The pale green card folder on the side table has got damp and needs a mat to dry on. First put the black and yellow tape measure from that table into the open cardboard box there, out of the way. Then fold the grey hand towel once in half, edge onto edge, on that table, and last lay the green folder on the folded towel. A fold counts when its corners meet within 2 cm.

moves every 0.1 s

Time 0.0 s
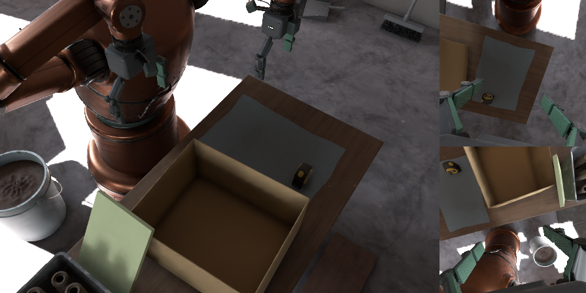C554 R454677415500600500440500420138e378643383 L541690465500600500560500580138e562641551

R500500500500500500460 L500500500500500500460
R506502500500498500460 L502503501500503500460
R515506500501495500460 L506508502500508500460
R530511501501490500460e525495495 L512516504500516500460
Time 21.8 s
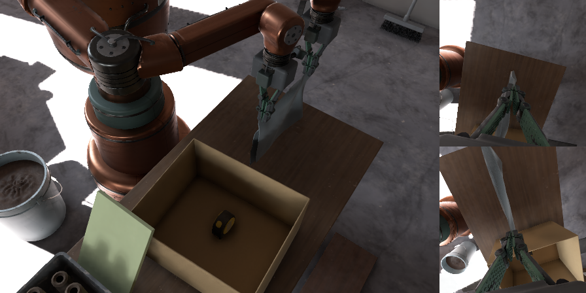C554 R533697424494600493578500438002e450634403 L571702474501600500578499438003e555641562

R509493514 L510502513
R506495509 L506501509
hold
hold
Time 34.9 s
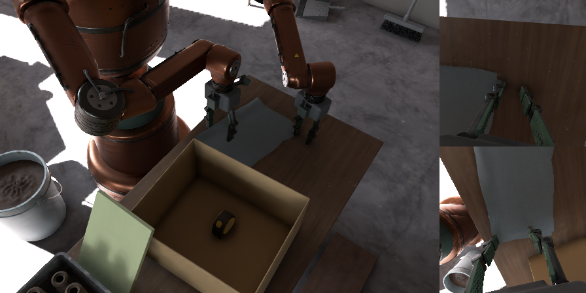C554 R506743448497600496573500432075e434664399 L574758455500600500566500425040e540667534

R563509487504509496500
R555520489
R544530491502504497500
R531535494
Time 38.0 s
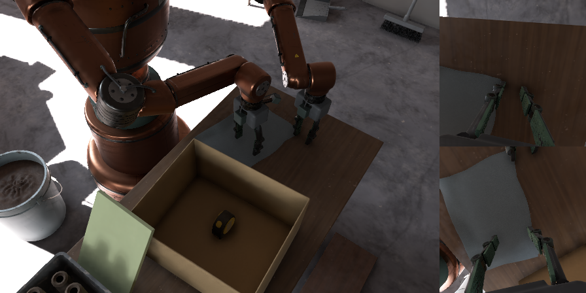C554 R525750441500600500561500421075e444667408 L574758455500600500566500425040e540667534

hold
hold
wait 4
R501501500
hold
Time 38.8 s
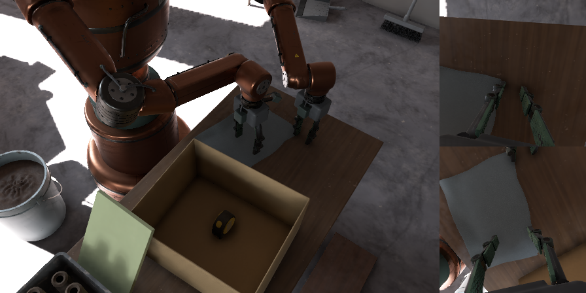C554 R525749441500600500561500421075e444667407 L574758455500600500566500425040e540667534

hold
hold
hold
R500510500
R500520500
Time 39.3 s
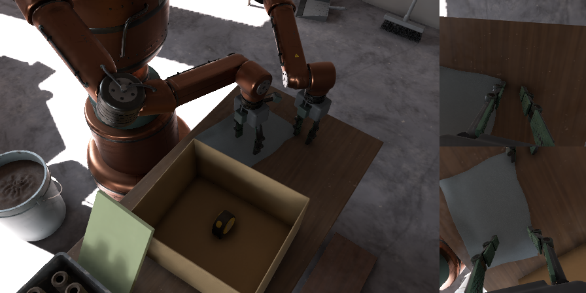C554 R525749441500600500561500421075e444667408 L574758455500600500566500425040e540667534

R499526500
R500525500
R500518500
R500513500
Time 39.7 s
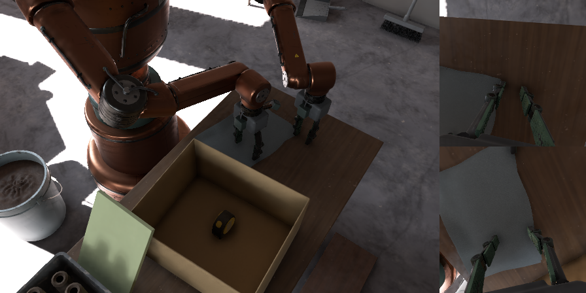C554 R525757441499600500561501421075e444671410 L574758455500600500566500425040e540667534

hold
hold
R498502500
R497502499500502500500
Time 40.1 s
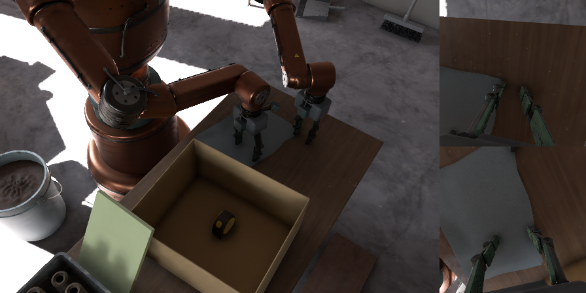C554 R525759441500600500561500421075e444672410 L574758455500600500566500425040e540667534

R496502498500503500500
R495502497500505500500
R495502496501505500500
R495502496
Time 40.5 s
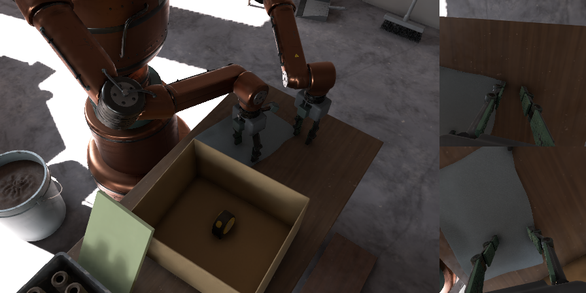C554 R525759441501600500558499419075e443672410 L574758455500600500566500425040e540667534

R496502497500503501500
R497501499500502501500
R498496500
R498490500 L500501500
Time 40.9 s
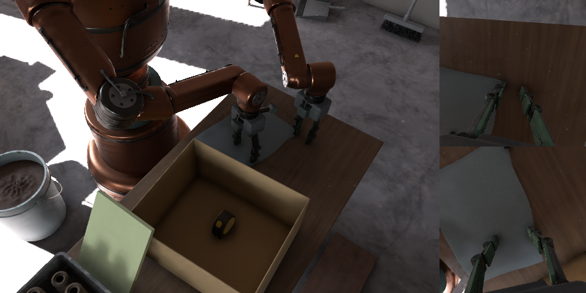C554 R524758440500600500556500417075e442672409 L574758455500600500566500425040e540667534

R499479500 L500495500
R500471500 L500486501
R500469500 L503473505
R499473500 L507463510
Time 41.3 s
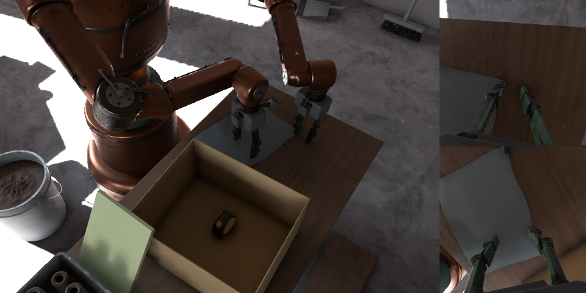C554 R523751440500600500556500417075e442669407 L574755455500600500566500425040e541666536

R500482500 L514463520
L518468525e516481526
R500497500 L516479522
L510488513
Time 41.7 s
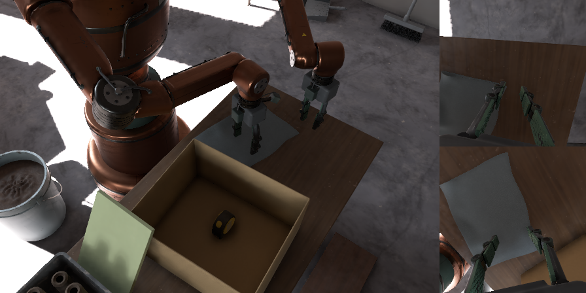C554 R524747440500600500556500417075e442667406 L579745462500600500566499425040e547660544

hold
hold
hold
hold
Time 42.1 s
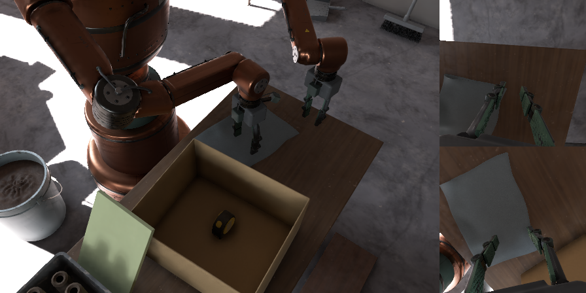C554 R523747440500600500556500417075e442667406 L580743463500600500566500425040e547660545

R487496500498496501479 L497495508500501500500
R473493501497491502500e488492486 L493489517
R452490501494485504500 L489480530
R436489501492480505500 L484472540501500501500
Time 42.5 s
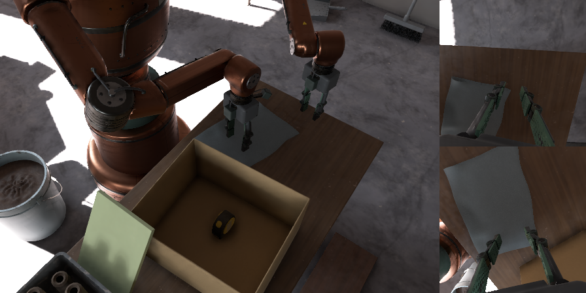C554 R515744440498600496564498423057e439665403 L578740468500600500565499424040e549659550

R424489500490477506500 L482469545
R418491498489475507500 L481468547
R417492496489475507500 L482471543500500501500
R417494493488475508500 L484475537
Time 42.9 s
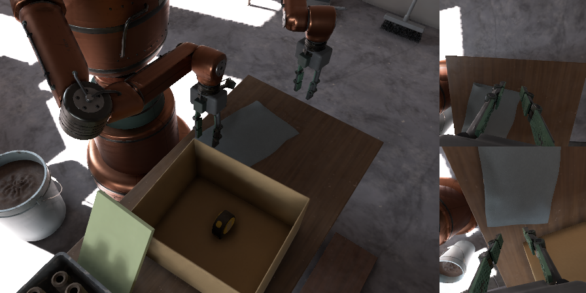C554 R489742440495598483582494443054e428661394 L572730482500600500565500424040e553654568

R419495488487475508500 L487481529500500500500
R421497482486475508500 L490486521
R425499473485475508500 L494492513
R431500464483476508500e467488485
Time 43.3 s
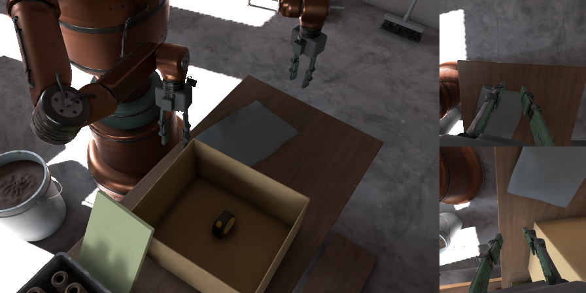C554 R465741435495594467595494469054e416658388 L570726489501600499565499424040e553651577

R438502454481477507500e466487486
R445503447479478506500
R450504442478479505500 L500499500
R453504440477479504500
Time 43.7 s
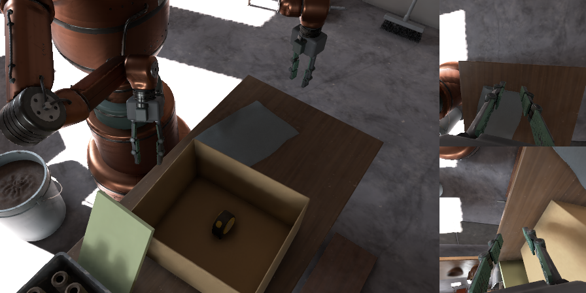C554 R447742418500584446600496494054e404654384 L570726489500600500565500424040e553651578

R454504439476479502500
R454504439475478501500
R453502441474478501500e445497497
R453499443473477501500e434501501
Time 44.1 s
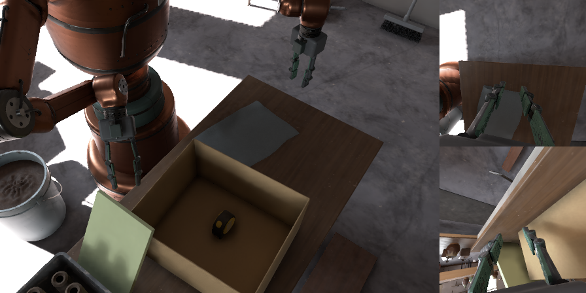C554 R432743399514567427598500518054e389652382 L570725489500600500565500424040e553651577

R451496445471475502500e425502505
R450493448470474503500e422499509 Le501497499
R451490451468472503500e425495513
R453488455468472504500e432493516
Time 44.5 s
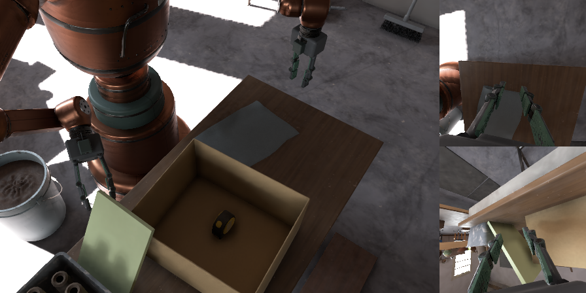C554 R416741382534541416589514543054e365652384 L570725489500600500565500424040e554650577

R457488461468471504500e439492517
R462489466468470505500e451494516
R468490472469470505500e466496512
R475491478471471505500e477498509
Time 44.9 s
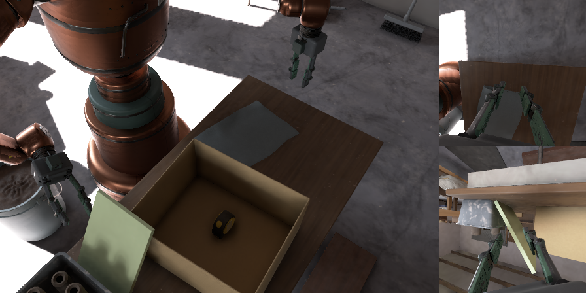C554 R404738371559515421571537560054e348649390 L569725489500600500565500424040e554650577

R484493486475474505500e486501506
R491495492479477504500e492503504
R497498497484482504500
R500500499489486503500
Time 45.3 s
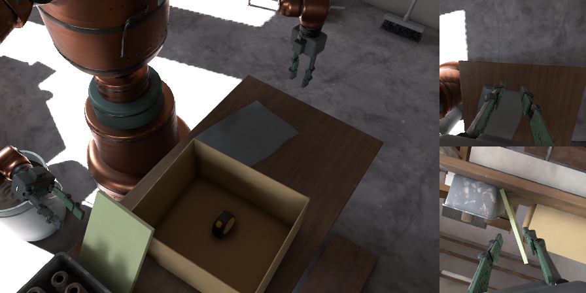C554 R401736369577502436553555565054e345650391 L569725489500600500565500424040e554650577

R502500500493492502500
hold
hold
hold
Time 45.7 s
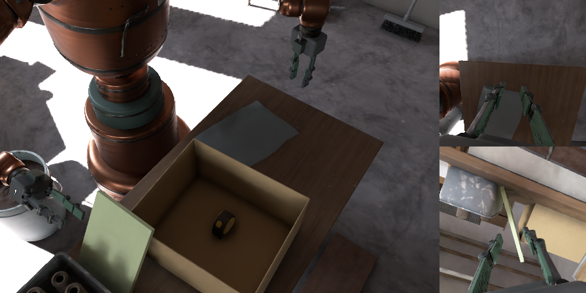C554 R401736369580500440548558565054e345651391 L569725489500600500565500424040e554650577

R507499495
R514499490
R523499484
R527500481
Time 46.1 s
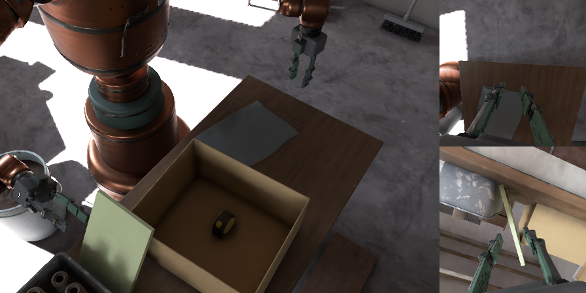C554 R406736365580500440549558565054e346651391 L569725489500600500565500424040e554650577

R529500480
R528500480500500500500
R524499483
R519499486e510499496
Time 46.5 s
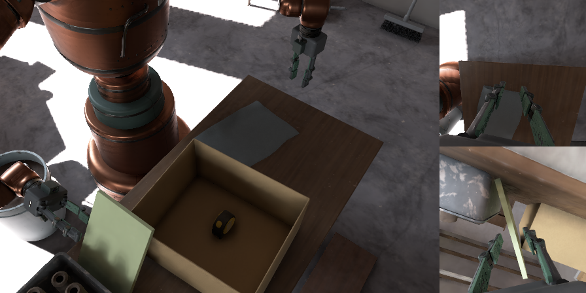C554 R414736359580500440549558565054e349651389 L569725489500600500565500424040e554650577

R512499492
hold
R502500499
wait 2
R500500500500500500460
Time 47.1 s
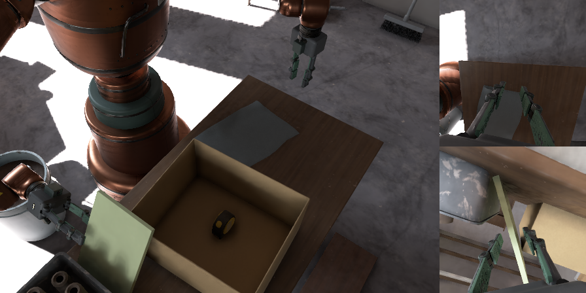C554 R417736357580500440549558565054e351650389 L569725489500600500565500424040e554650577

R500500500500500500460
R500500501500500500460
R500499501500500500460
R500499501500500500460
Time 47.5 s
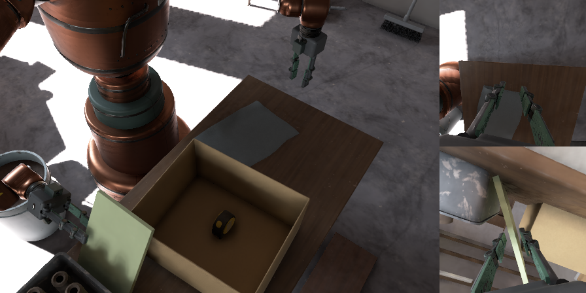C554 R417736358580500440549558565032e351651389 L569725489500600500565500424040e554650577

hold
hold
hold
hold
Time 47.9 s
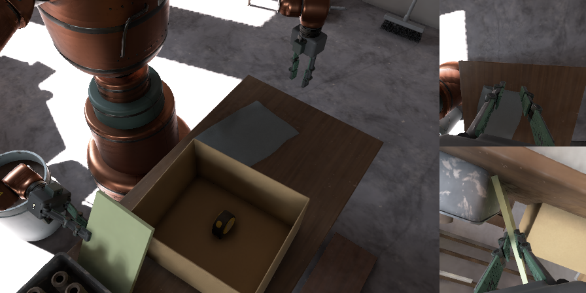C554 R417736358580500440549558565012e351650389 L569725489500600500565500424040e554650577

hold
hold
hold
R502489503
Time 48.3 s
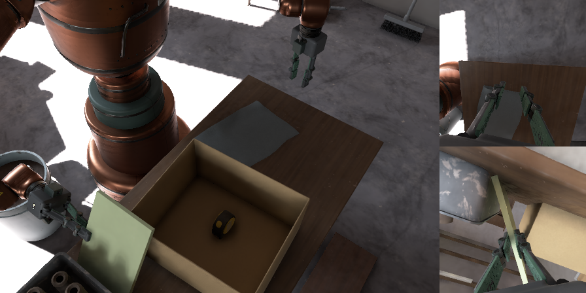C554 R417736358580500440548558565012e351650389 L569725489500600500565500424040e554650577

R504476506
R507460510
R508448512
R509442514498499499500
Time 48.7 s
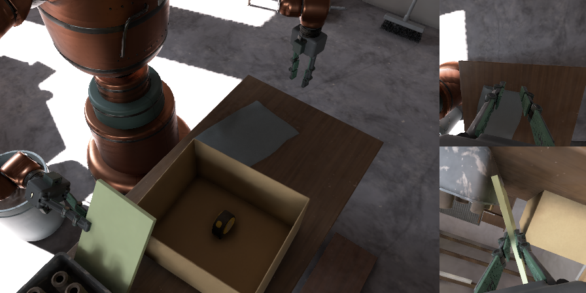C554 R419724360580501440548558565012e348641389 L569725489500600500565500424040e554650577

R511438515497499499500
R517435519491500503500
R525433523486500506500
R536436530482499508500
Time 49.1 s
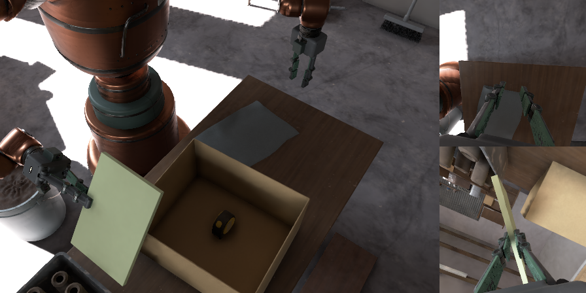C554 R425704366579500439545566560012e342626392 L569725489500600500565500424040e554650577

R545443535483497508500e498475504
R553454539484495506500
R557464542486494505500
R560474544488493504500
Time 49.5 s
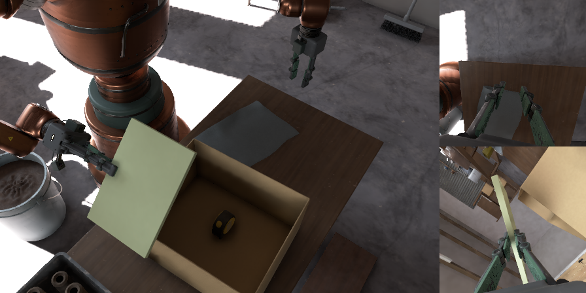C554 R441690378582497443537579549012e342620392 L570726489500600500565500424040e554650577

R561480546490493503500
R561486547492493502500
R562489549493492502500e541532482
R561493549493492503500e547534483
